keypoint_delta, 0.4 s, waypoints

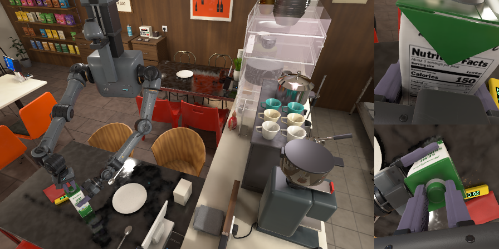R -653 971 663, 0 100 -1, -87 0 -50, 26. L -660 1083 657, -68 26 -68, -71 0 71, 72. Base. Camera 1212, -2 63 77, 100 3 0

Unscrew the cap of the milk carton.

R500500500513500508487500493 L500500500503500496495500503
